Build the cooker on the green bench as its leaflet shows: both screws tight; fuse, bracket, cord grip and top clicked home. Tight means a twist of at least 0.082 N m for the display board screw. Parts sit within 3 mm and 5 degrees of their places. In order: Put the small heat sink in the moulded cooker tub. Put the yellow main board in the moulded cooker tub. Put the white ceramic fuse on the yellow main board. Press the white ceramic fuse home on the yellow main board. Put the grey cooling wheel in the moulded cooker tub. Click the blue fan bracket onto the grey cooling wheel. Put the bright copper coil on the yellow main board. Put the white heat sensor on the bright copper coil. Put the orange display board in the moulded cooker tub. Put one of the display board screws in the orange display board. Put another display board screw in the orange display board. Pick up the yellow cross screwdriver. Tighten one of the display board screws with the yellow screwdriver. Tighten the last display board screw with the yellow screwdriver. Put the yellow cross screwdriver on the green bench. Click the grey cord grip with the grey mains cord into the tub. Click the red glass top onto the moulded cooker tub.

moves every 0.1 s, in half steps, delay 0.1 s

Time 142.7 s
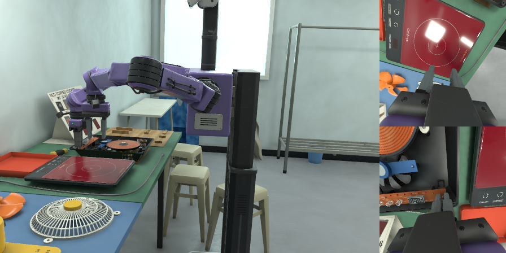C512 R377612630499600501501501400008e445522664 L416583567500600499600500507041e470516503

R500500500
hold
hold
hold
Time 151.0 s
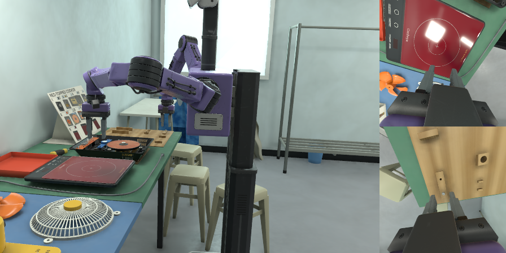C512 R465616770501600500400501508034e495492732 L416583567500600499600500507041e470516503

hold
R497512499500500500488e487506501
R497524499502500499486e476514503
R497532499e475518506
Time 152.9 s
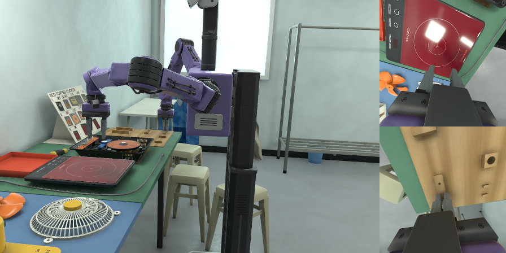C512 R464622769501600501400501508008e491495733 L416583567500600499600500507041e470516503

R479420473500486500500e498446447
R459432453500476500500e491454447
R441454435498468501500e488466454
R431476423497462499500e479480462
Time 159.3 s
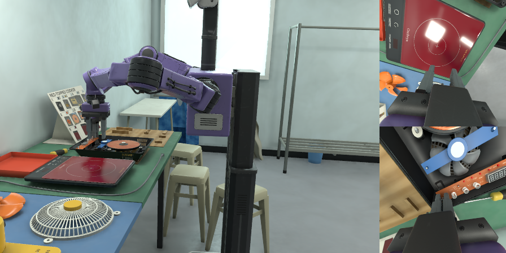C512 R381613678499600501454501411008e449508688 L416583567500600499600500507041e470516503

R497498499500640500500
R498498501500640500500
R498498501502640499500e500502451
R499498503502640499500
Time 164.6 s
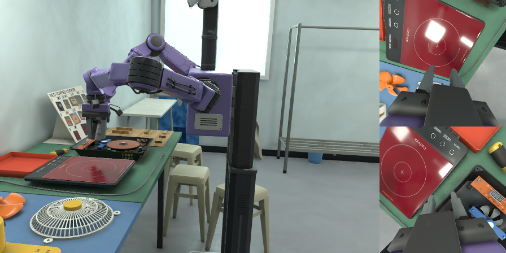C512 R400599615488594469422510562040e456496677 L416583567500600499600500507041e470516503

R522496437503422512507
R515498456502442511500
R513500471500462507500
R506500487500480504500
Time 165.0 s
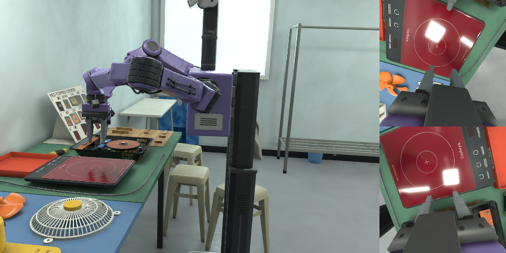C512 R404599602497594467401502514050e451503677 L416583567500600499600500507041e470516503

R502500496
hold
hold
B503500495
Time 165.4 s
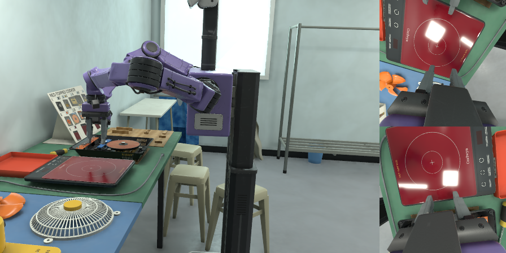C512 R405599601498595467400500505050e450504677 L416583567500600499600500507041e470516503

B513500482
B525499464
R491506505 L491504505 B536498449
B542498440
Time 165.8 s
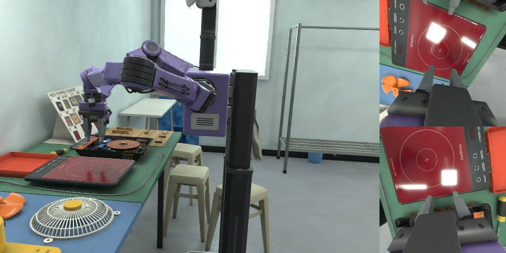C512 R402598604496595468400499509050e448504681 L412583570499600500600501504041e459516506

L494502506 B544498439
B540498444
B531499455
B519499473
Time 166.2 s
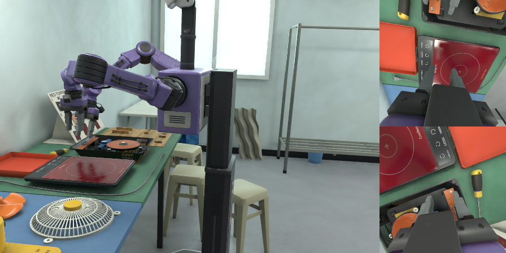C512 R382600630492594468403500526050e443504696 L386584594500600499599500486041e423516523

hold
R506494494 L506496494
hold
R501498497
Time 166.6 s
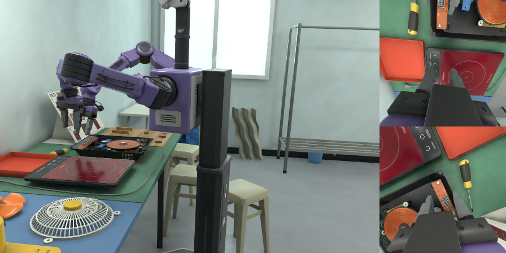C512 R377599640489594469405500533050e442504701 L378583605500600499598500479041e413516528

hold
hold
hold
R503498498
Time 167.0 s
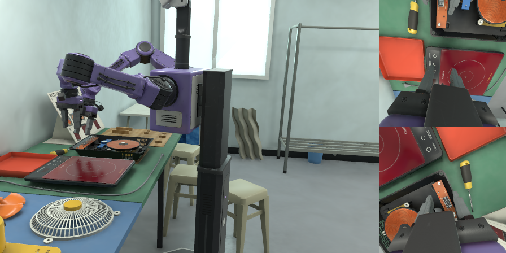C512 R377599640489594469405500532050e442504700 L378583604500600499598500479041e414516528

hold
hold
hold
R478504502
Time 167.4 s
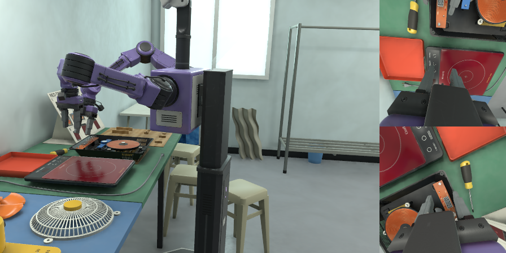C512 R377599639489594469405500532050e442504700 L379583604500600499598500480041e414516528

R453506503
R422512506
R402516509
R400516510
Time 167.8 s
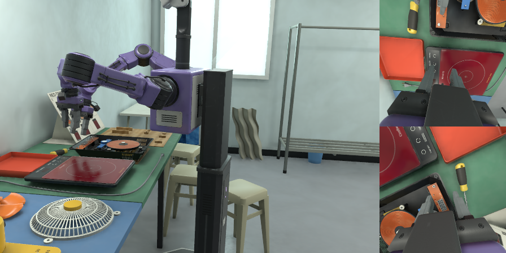C512 R370600640489595469405500532050e439509698 L379583604500600499598500479041e414516528

R408516507498498501500
R432524504
R455534504
R476536503
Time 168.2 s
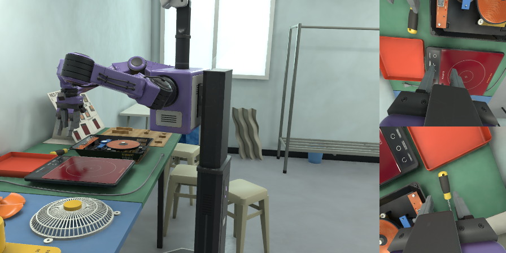C512 R354603642490594468405501531050e433525691 L379583604500600499598500480041e414516528

R487528501
R496516500
R500508500
hold
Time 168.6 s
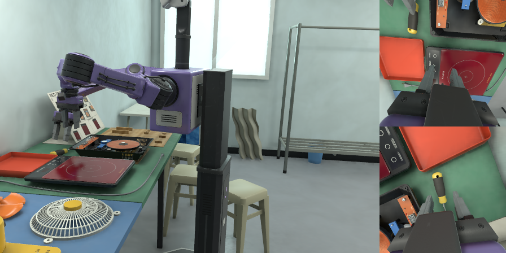C512 R350609642490594468405500531050e432531688 L379583604500600499598500479041e414516528

hold
hold
R503518498500498500494
R508538497500496500491
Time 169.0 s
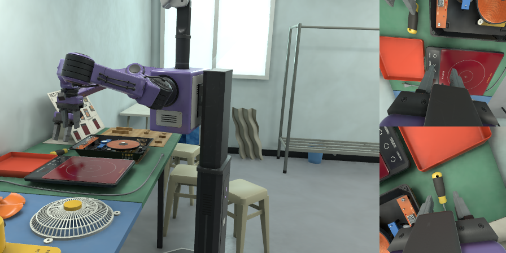C512 R350609642490594468405500531049e432531688 L379583604500600499598500479041e414516528

R511552495500494500500
R508554497500494500500
R506550499
R502544499
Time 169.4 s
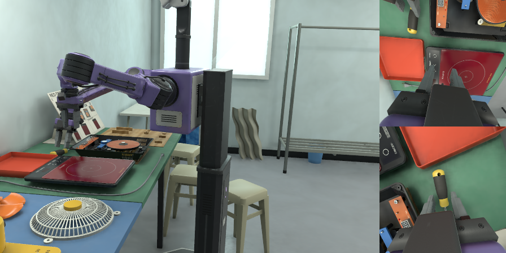C512 R352618641491594468404500528041e432536687 L379583604500600499598500479041e414516528

R500532500
R500522500
hold
hold
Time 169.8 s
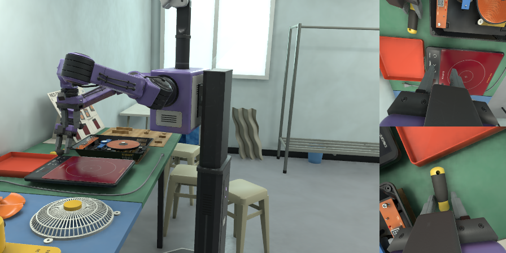C512 R352624641491594468404500528041e431541686 L379583604500600499598500479041e414516528

hold
R500500500500500500460
hold
R500500500
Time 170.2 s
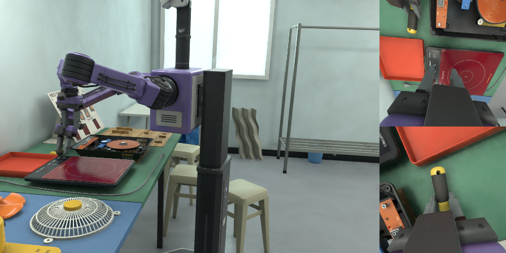C512 R352624641491594468404500528030e432541686 L379583604500600499598500479041e414516528

hold
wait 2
R501476502 L503494517505512504500
R503448501 L505488535511524507505
R507416500 L510480558519540512500
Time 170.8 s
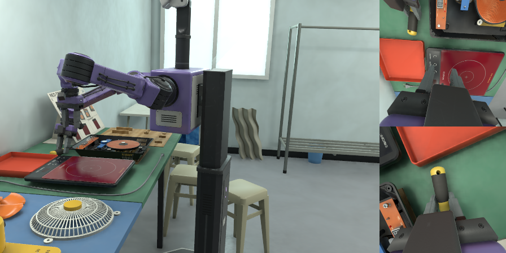C512 R352622641491594468404500528030e431540686 L379583606499600501597501476043e414516528

R516400499 L513474570526550515500
R536404497 L513472579529558517500
R558420495e522406547 L514470580530560519500e492522503
R581444494497500499500 L514470583530560519500e489524505
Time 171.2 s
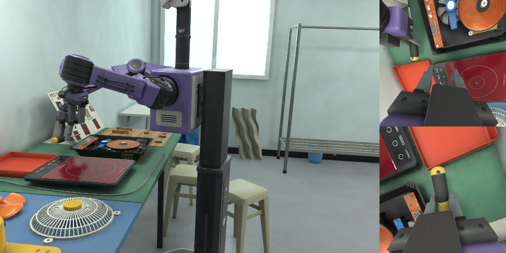C512 R356606641490594468404500528030e433526691 L381578618493598518584515448046e413517528

R596458499493500500500 L515470582530560519503e488524507
R601464520485498502500 L515468582529560517500e486524511
R597462543473498505500 L516468579529560517504
R587456569463498509500 L516468579530560519500
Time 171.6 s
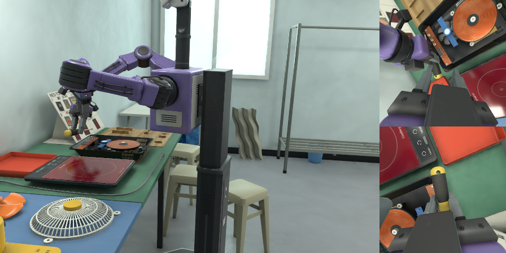C512 R372598642489592463404499528030e440509703 L384572633493592538557535426051e411521530

R577452582455498511500 L515470582530560519500
R566448591451496512500 L517470584530558519500
R557444592449496513500 L518470583529558517503
R551446593449496513500 L521470579529558517500e476536538
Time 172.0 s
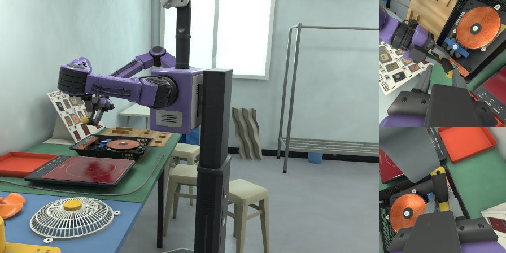C512 R385590654483580443404500527030e456509731 L387568645499585553527551419051e407525534

R544448590452498513500 L522472573528556515500e478538540
R537456578458498512500 L520474563526548515500e482536535
R527464563466498509500 L514478550521538511500
R517476543475498506500 L511484533514528508500
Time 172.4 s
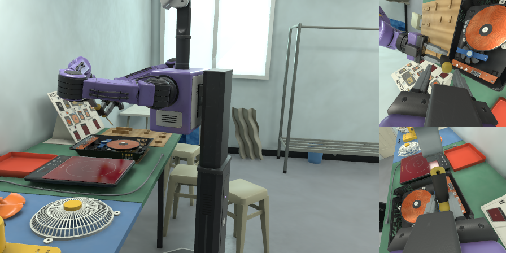C512 R394580671478556420403499526030e477524751 L392562660513574566490567426054e403531541

R511484529484498505500 L506490522510518505504
R504492514492500503500
hold
hold
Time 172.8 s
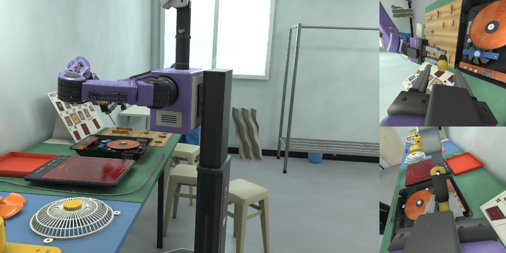C512 R396577676477548415403499525030e484529754 L393560664518571568480571432058e402534545

L502500499
hold
L500500500500500500503
L500500500
L500500500500500500494
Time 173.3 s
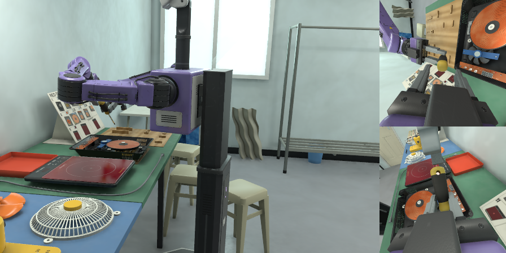C512 R396577676477548415403499526030e484529754 L393560663518571568480571432061e402534545

hold
hold
hold
L505514511
L508526524500500500495
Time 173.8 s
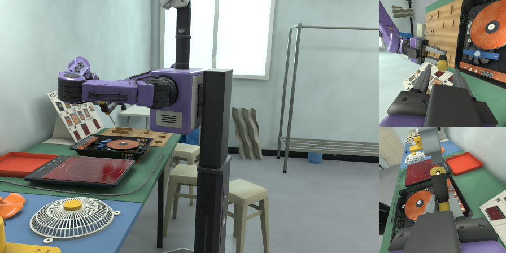C512 R396577676477548415403499526030e484529754 L393560664518571568480571432055e402534545

L510538536
R501500502 L510540539
L510542539
L509538534500500500500
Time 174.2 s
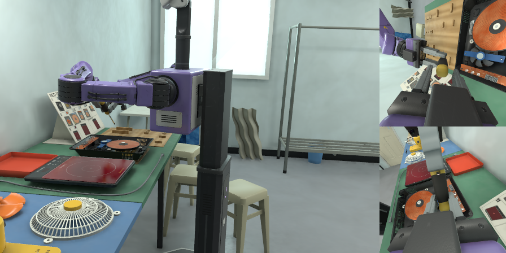C512 R396577676477548415403499526030e484529754 L394565668519571568480571432050e401535549

L508528528
L504518518500500500503
hold
L501502502500500500496
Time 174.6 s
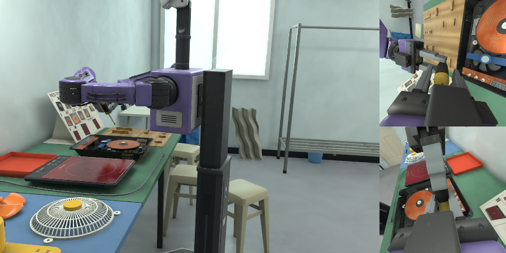C512 R396577677477548415403499526030e484529754 L396572674519571568480571432052e400537554

Le498508501
L502500499500500500460
L500500500500500500460
L501500502500500500460
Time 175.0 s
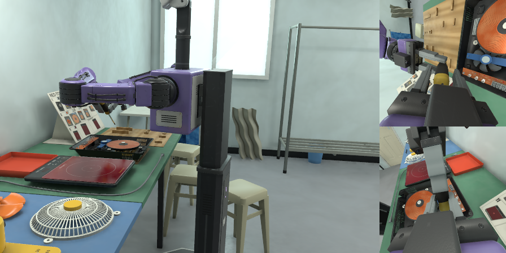C512 R396577676477548415403499526030e484529754 L396572675519571568480571432053e399538554

L500500500500500500467
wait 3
L500500500
hold
hold
R500498500498500501524
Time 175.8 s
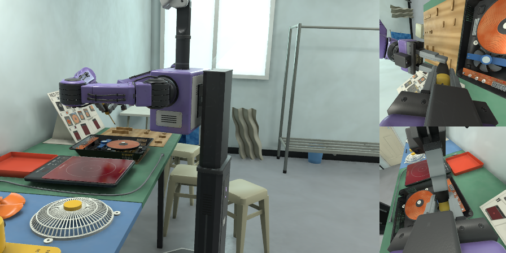C512 R396577676477548415403499526030e484529754 L396572675519571568480571432029e399538555

hold
hold
hold
hold
